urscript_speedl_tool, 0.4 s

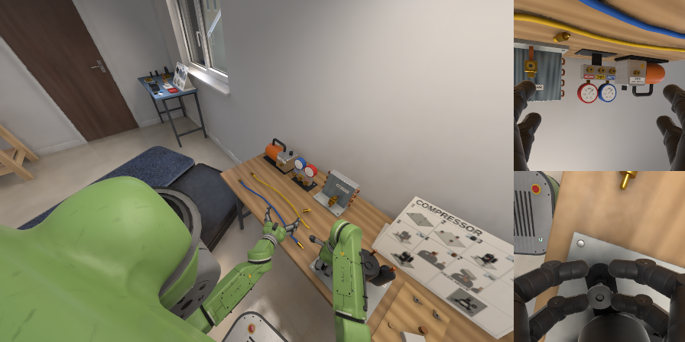R 278 774 254, -2 100 1, 54 0 84, 16, tips 18 -17 131, 18 16 130, -18 18 131, -18 -18 131. L 119 698 421, 44 31 84, -89 1 46, 126, tips 18 71 147, 18 -71 147, -18 -71 147, -18 71 146. Base. Camera 821, 0 69 72, 100 0 0

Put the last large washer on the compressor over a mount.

speedl(in_tool([0.006, -0.001, 0.003, 0.00, 0.00, 0.00]), a=5) # right
rq_move(223) # right
set_thumb([0.000, 0.000, 0.000]) # right
set_index([0.000, 0.000, 0.000]) # right
set_middle([0.000, -0.003, -0.001]) # right
set_ring([0.000, 0.000, 0.000]) # right
speedl(in_tool([0.000, 0.000, 0.000, 0.00, 0.00, 0.00]), a=5) # left
rq_move(1) # left
set_thumb([0.000, 0.000, 0.000]) # left
set_index([0.000, 0.000, 0.000]) # left
set_middle([0.000, 0.000, 0.000]) # left
set_ring([0.000, 0.000, 0.000]) # left
set_base([0.000, 0.000, 0.000])
